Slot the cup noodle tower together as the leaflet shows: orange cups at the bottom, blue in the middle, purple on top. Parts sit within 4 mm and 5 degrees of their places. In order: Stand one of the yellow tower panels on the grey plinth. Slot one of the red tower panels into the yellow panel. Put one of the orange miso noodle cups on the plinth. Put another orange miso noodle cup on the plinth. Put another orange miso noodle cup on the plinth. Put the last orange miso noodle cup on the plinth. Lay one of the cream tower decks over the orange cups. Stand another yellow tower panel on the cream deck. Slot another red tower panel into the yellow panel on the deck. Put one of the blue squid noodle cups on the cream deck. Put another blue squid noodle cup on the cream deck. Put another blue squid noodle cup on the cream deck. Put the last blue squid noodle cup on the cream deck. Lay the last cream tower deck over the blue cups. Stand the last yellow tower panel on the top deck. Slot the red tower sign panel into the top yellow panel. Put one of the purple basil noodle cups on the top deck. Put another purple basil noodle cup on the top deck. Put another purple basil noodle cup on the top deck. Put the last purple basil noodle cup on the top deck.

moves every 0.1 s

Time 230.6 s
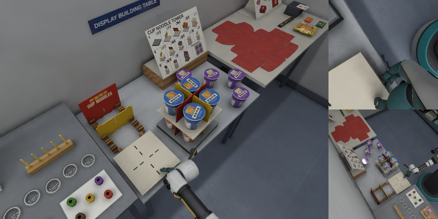C553 R500737330426555539549584474022t515528624i523566625m506565625r490540566l479539560e551664245

R502497497500500501500
Rt500505500i500495500m500496500
Rt500504500i500495500m500496500
Rt500499500i500495500m500496500
Ri500495500m500496500
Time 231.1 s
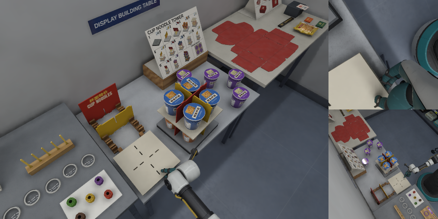C553 R501737330425554539548584474011t515532625i524558626m506559625r490540566l479539560e552665245

Ri500499500m500495501
Rm500495500
Rl500500496
hold
Rt500502500l500499497
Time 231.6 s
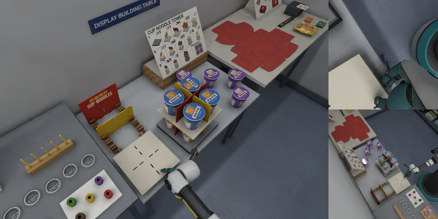C553 R501737330425554538548584474011t515530625i524557626m507555626r490540566l479539556e552665244

Rl501499498
hold
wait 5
R500498499503500505500
R500497498506500511500
R502496498507500514500
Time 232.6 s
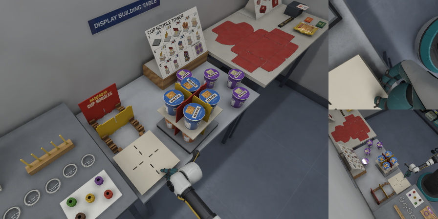C553 R501736330421547541541588478010t515530625i524557626m507555626r490540566l479538555e555666243

R501495498508500515500
R501493498509500515500
R501491498508500515500
R501487499508500515500
R501484499507500514500
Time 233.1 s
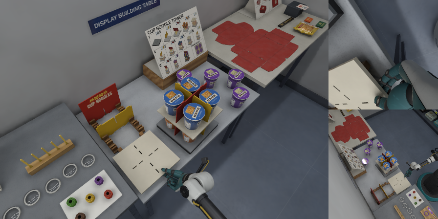C553 R501731329413517546514599492009t515531625i524557626m507554626r490540566l479538555e566668238

R499502499498500496500
hold
hold
hold
R500498499
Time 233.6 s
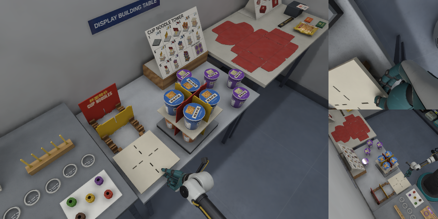C553 R501733329413520545518598490009t515531625i524557626m507554626r490540566l479538555e565668239

Rt500497500i500508500m500513500l500501504
Rt500496499m500515499
Rm499514499
Ri500502500m500504500
Ri500501499m500498500l500500501
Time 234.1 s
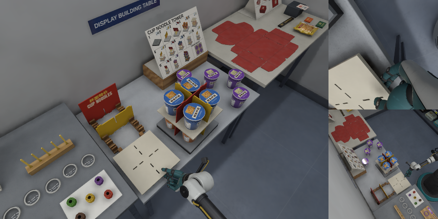C553 R501733329413521545518598490025t515528624i524566626m506570625r490540566l479539559e565668239

hold
hold
Ri500499500
hold
R502498497
R508498489
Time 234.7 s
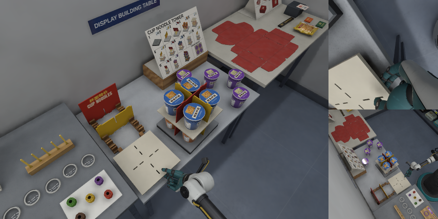C553 R502732329413520545518598490024t515527624i524566625m506567625r490540566l479539560e566668238

R515499481500500499500
R518499479498500497500
R515498483497500494500
R508498491495499489500
R502499497493499485500
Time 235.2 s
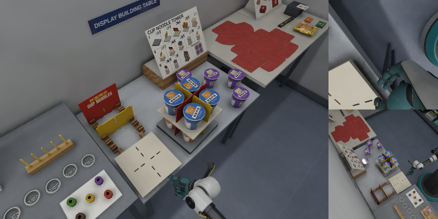C553 R509733321416534543530594484023t515527624i524566625m506566625r490540566l479539560e573669232

R499498501492500485500
R500499501492500486500
R500498501495500489500
R500498500497500493500
hold
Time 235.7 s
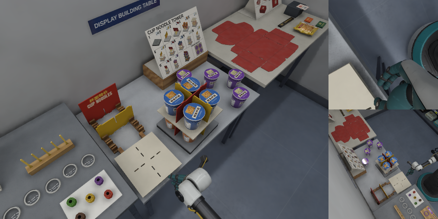C553 R510734321425554539548584475023t515527624i524566625m506566625r490540566l479539560e565669235

R499498499499500499500
hold
hold
hold
R495501497501502500500
R490503497501503500500
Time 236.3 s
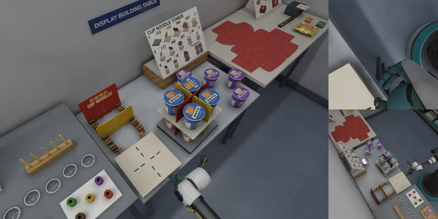C553 R509734321426554539548584474023t515527624i524566625m506566625r490540566l479539560e564669235

R487504504
R486503512500501500500
R486502515
R489502512
R494500507
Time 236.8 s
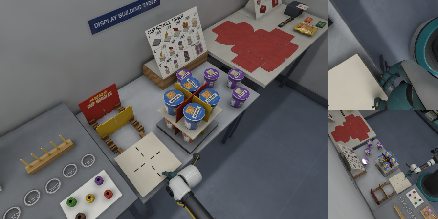C553 R502737326427554541547584473023t515527624i524566625m506566625r490540566l479539560e555667240

hold
hold
hold
hold
Rt500503500i500495500m500496500
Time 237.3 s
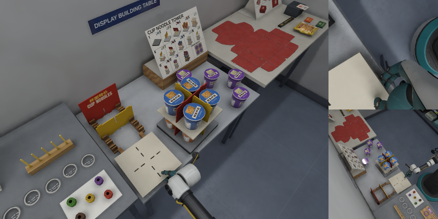C553 R502737327427554541547584473023t515528624i524566625m506566625r490540566l479539560e554666241

R501499498
Rt500503500i500495500m500496500
R500499499t500503500i500495500m500496500
Ri500495500m500496500
Rt500500501i500495500m500496500
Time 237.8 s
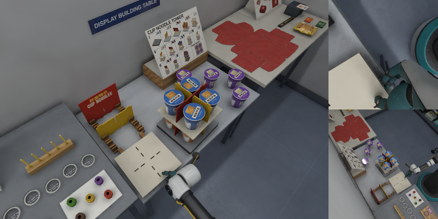C553 R502737326427554541547584473012t515531624i524557626m506559625r490540566l479539560e554666241

Rt500498500i500495500m500496500
Rt500498500i500500499m500496500
Rm500496501l500499496
Rt500501500i500502500m500498500
R500498499500501499500t500501500i500501501
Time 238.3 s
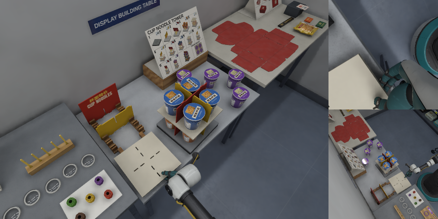C553 R502737326427555541547584473012t515529624i524557625m506555626r490540566l479538556e554666241

Rl501500498
R499498499500500500500
hold
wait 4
R501498499503500506500
R501497499506500511500
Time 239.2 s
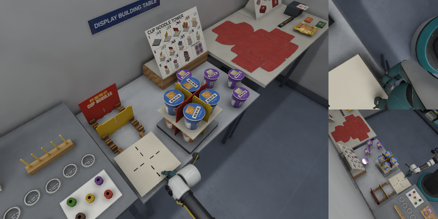C553 R502737327425551542545586474012t515529624i524557626m506555626r490540566l479538555e555667240

R502497498508500513500
R501495498509500515500
R500498499500500499500
hold
Rt500499500m500499500
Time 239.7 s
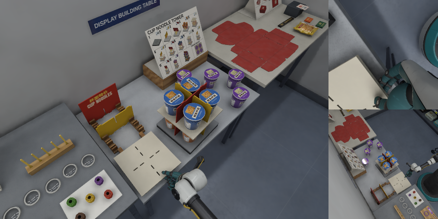C553 R502735327421542545536591480011t515530624i524557626m506555625r490540566l479538555e559668238

hold
hold
hold
Rt500499500i500508499m500513499l500500503
Rm500515499
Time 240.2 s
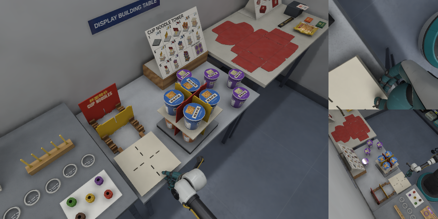C553 R502736327421542545537591479015t515529624i524559626m506558625r490540566l479538555e559668238

Ri500507500m500514499
Rm500503500l500500501
Rm500498500l500500501
Rm500496501
Rl500501501
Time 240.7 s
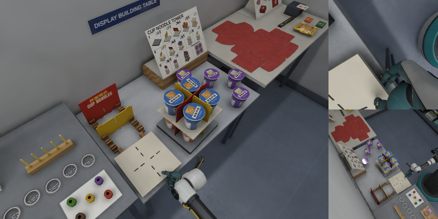C553 R502736327421542545537591479024t515528624i524566626m506567625r490540566l479538558e559668238

hold
Rl500501501
R503498495
R508498489
R513498483
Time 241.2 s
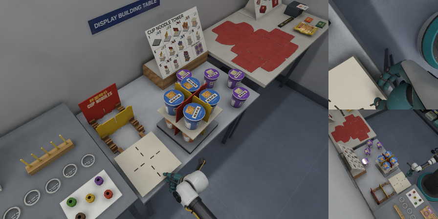C553 R504736325421542545537591479023t515528624i524566626m506566625r490540566l479539559e562669236

R517498480499500499500
R515496482498500497500
R509493489496500494500
R503493495495500492500
R500494499496500493500
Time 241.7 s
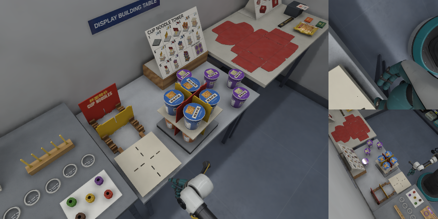C553 R510734317426552542545585474023t515528624i524566626m506566625r490540566l479539559e567670231

R499496500498500496500
hold
hold
hold
R493501507500499500500
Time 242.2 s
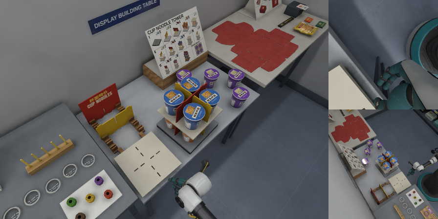C553 R510734318427554541547584473023t515528624i524566626m506566625r490540566l479539559e566670232

R486503514500499499500
R484503516
R486503515
R488503513
R490502510
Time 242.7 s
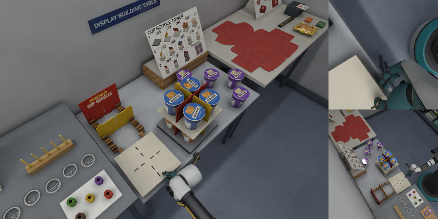C553 R503736326427555540548584473023t515528624i524566626m506566625r490540566l479539559e555667240

R495500505
hold
hold
Rt500505500i500494500m500495500
hold
R500498499t500505500i500494500m500494500
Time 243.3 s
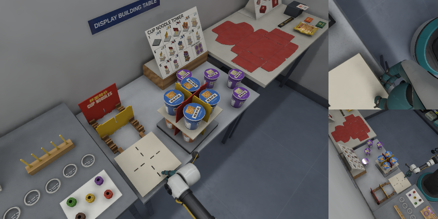C553 R502737327427555541548584473014t515531625i524561626m506561626r490540566l479539559e553666241

Rt500502500i500494500m500494500
Rt500499500i500494500m500494500
Ri499497500m500494500
Ri499499499m500494499
Rt501512497i499495498m500497498r500500499
Rt502522493i498490496m499494495r500500497l500500497
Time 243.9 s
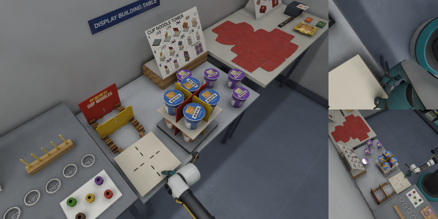C553 R502737327427555541548584473009t515530625i524556625m507554626r490540566l479539559e554666241

Rt503528490i497487495m499490494l501500497
Rt503525491m499489494r500500497
Rr500500497l501501498
Rr500500497l500500498
Rl501499498
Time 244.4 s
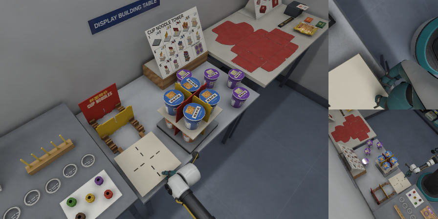C553 R502737327427555541547584473006t515533624i523555625m507555625r490540561l479540555e554666241

hold
hold
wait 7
R500498499503500505500
R500498499506500511500
R501497498508499513500
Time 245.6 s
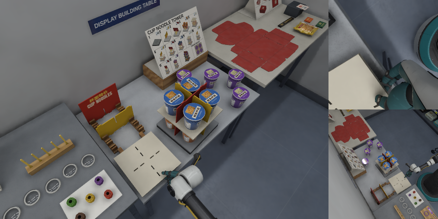C553 R502736327423547543541588477006t515534624i523554625m507554625r491540560l480539554e557667240

R501495498508499514500
R501493498508500515500
R501490499509500515500
R501487498509500514500
R500484499508500513500
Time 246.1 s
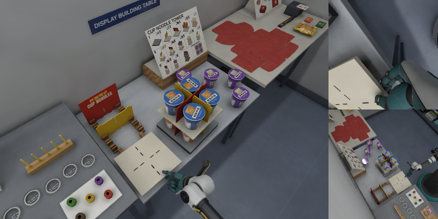C553 R502732327414517548515598492004t515533624i522552624m507552623r491540560l480539554e568669235

R500480499506500511500
R499476500504500509500
R498467505504498507500
R496458512504497506500
R495454518503496505500
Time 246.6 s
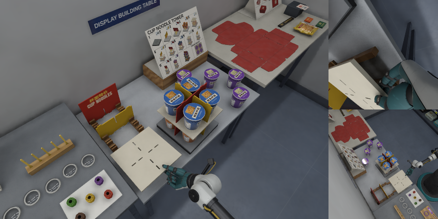C553 R501716330412500547500600500003t515533625i522552624m506551622r491540560l480539554e576667235

R493454522502495505500
R491452524502495504500
R489452523502495504500
R488453520502494504500
R487452519502493504500
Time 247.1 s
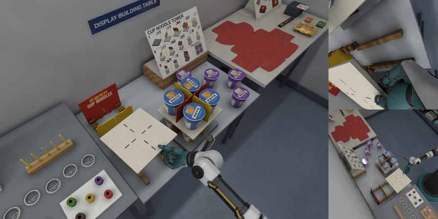C553 R496691342408491538492600503003t515533625i522552624m506551623r491540560l480539554e578661248

R486451518502492504500
R486451517501492504500
R487450517501492504500
R488452516502492504500
R489453515502493504500
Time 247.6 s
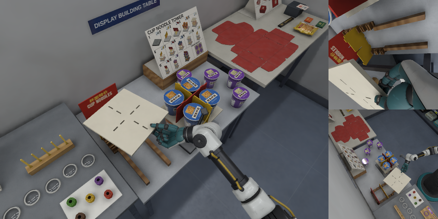C553 R489665351404484524484599504003t515533625i522552624m506551623r491540560l480539554e574652263

R490455513501494504500
R492464509501495503500
R495476505501497502500
R498487502
R499494500500499501500
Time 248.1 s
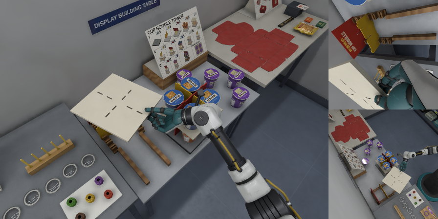C553 R485650356404480517480598504003t515533625i522552624m506551623r491540560l480539554e569645271

hold
R500498498
B500499499
B501494493
B502483482
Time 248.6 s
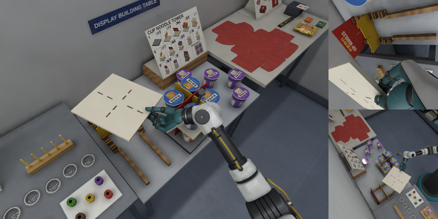C553 R487649357404479517480598504003t516533625i522552624m506551623r491540560l480539554e570645271

B503471470
B503463461
B503457455
B503455453
B503457454
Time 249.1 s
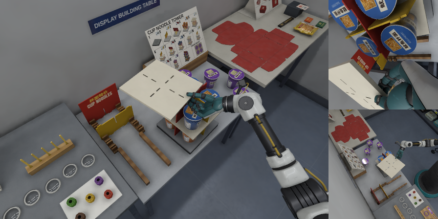C553 R530650376407479531480598506003t516533625i522552624m506551623r491540560l480539554e599645279

B503463460
B503471469
B502483481
hold
hold
